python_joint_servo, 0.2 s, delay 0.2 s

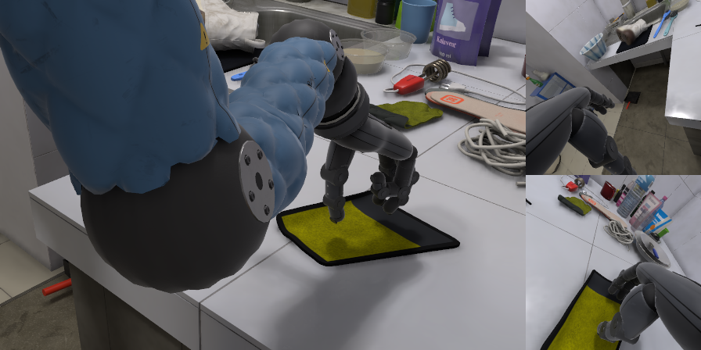R joints -12 18 22 98 -8 -68 54, 319 -550 39, 0 0 -100, 40 -92 0, 50, tips 17 13 124, 27 80 124, 6 80 124, -13 40 67. L joints 16 -4 -56 111 -21 -100 49, 361 -41 186, 0 0 -100, -100 0 0, 96, tips 17 13 122, 29 -106 123, 6 -107 125, -18 -107 121. Torso joints 506. Camera -281 -376 409, 87 -8 -48, -7 -100 4
right.servo_j([-0.217, 0.315, 0.381, 1.715, -0.134, -1.185, 0.942])
right.gripper.move(0.050)
right.move_thumb(0.017, 0.013, 0.124)
right.move_index(0.027, 0.080, 0.124)
right.move_middle(0.006, 0.080, 0.124)
right.move_ring(-0.013, 0.040, 0.067)
left.servo_j([0.271, -0.064, -0.970, 1.943, -0.367, -1.747, 0.856])
left.gripper.move(0.096)
left.move_thumb(0.017, 0.013, 0.122)
left.move_index(0.029, -0.106, 0.123)
left.move_middle(0.006, -0.107, 0.125)
left.move_ring(-0.018, -0.107, 0.121)
torso.move(0.506)

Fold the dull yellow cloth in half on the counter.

right.servo_j([-0.202, 0.301, 0.370, 1.630, -0.160, -1.110, 0.961])
right.move_thumb(0.017, 0.014, 0.123)
right.move_index(0.027, 0.079, 0.125)
left.servo_j([0.271, -0.065, -0.969, 1.942, -0.367, -1.747, 0.856])
